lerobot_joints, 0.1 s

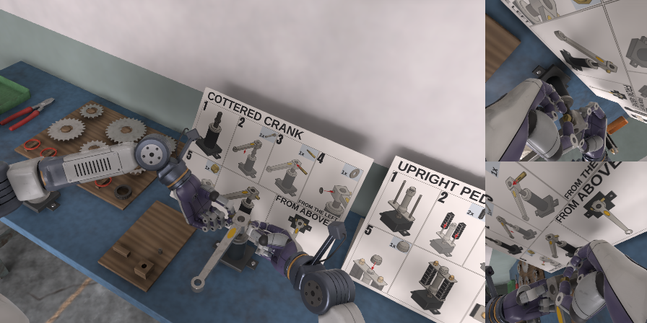R joints 42 44 -50 106 81 -36 101, 565 -33 124, -2 100 0, 77 1 -64, 0, tips 18 35 106, 19 55 108, 6 45 62, -10 43 56, -22 42 51. L joints 60 37 -60 94 101 -61 129, 562 -4 126, -3 -100 -2, -9 -2 100, 7, tips 18 -32 106, 18 -63 108, 6 -44 72, -10 -41 61, -22 -40 56. Torso joints 630. Base. Camera 109 -196 775, 66 28 -70, 48 -87 10
{"right_j1.pos": 42.5, "right_j2.pos": 44.1, "right_j3.pos": -50.0, "right_j4.pos": 106.2, "right_j5.pos": 81.4, "right_j6.pos": -36.1, "right_j7.pos": 100.5, "right_grip.pos": 0, "right_thumb_x.pos": 18.1, "right_thumb_y.pos": 35.1, "right_thumb_z.pos": 106.1, "right_index_x.pos": 19.3, "right_index_y.pos": 55.0, "right_index_z.pos": 108.1, "right_middle_x.pos": 6.1, "right_middle_y.pos": 45.0, "right_middle_z.pos": 62.3, "right_ring_x.pos": -9.8, "right_ring_y.pos": 42.6, "right_ring_z.pos": 55.8, "right_little_x.pos": -21.9, "right_little_y.pos": 41.7, "right_little_z.pos": 51.2, "left_j1.pos": 60.1, "left_j2.pos": 36.7, "left_j3.pos": -60.3, "left_j4.pos": 93.9, "left_j5.pos": 101.3, "left_j6.pos": -61.4, "left_j7.pos": 128.8, "left_grip.pos": 7, "left_thumb_x.pos": 17.8, "left_thumb_y.pos": -31.6, "left_thumb_z.pos": 106.2, "left_index_x.pos": 17.7, "left_index_y.pos": -62.8, "left_index_z.pos": 108.1, "left_middle_x.pos": 6.3, "left_middle_y.pos": -43.8, "left_middle_z.pos": 72.0, "left_ring_x.pos": -10.0, "left_ring_y.pos": -40.9, "left_ring_z.pos": 61.1, "left_little_x.pos": -21.7, "left_little_y.pos": -39.7, "left_little_z.pos": 55.8, "t1.pos": 629.8, "forward.pos": 0.0, "left.pos": 0.0, "turn_left.pos": 0.0}

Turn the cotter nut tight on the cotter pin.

{"right_j1.pos": 42.5, "right_j2.pos": 44.2, "right_j3.pos": -50.0, "right_j4.pos": 106.4, "right_j5.pos": 81.3, "right_j6.pos": -36.2, "right_j7.pos": 100.7, "right_grip.pos": 0, "right_thumb_x.pos": 18.6, "right_thumb_y.pos": 40.9, "right_thumb_z.pos": 103.4, "right_index_x.pos": 20.2, "right_index_y.pos": 48.3, "right_index_z.pos": 104.5, "right_middle_x.pos": 6.1, "right_middle_y.pos": 44.7, "right_middle_z.pos": 63.1, "right_ring_x.pos": -10.0, "right_ring_y.pos": 42.1, "right_ring_z.pos": 56.3, "right_little_x.pos": -21.4, "right_little_y.pos": 41.3, "right_little_z.pos": 51.5, "left_j1.pos": 64.8, "left_j2.pos": 31.2, "left_j3.pos": -62.1, "left_j4.pos": 80.4, "left_j5.pos": 116.7, "left_j6.pos": -76.4, "left_j7.pos": 139.1, "left_grip.pos": 0, "left_thumb_x.pos": 17.8, "left_thumb_y.pos": -34.8, "left_thumb_z.pos": 106.2, "left_index_x.pos": 18.7, "left_index_y.pos": -57.8, "left_index_z.pos": 108.1, "left_middle_x.pos": 6.3, "left_middle_y.pos": -44.0, "left_middle_z.pos": 73.9, "left_ring_x.pos": -10.2, "left_ring_y.pos": -39.9, "left_ring_z.pos": 66.2, "left_little_x.pos": -21.2, "left_little_y.pos": -38.9, "left_little_z.pos": 59.4, "t1.pos": 629.1, "forward.pos": 0.0, "left.pos": 0.0, "turn_left.pos": 0.0}
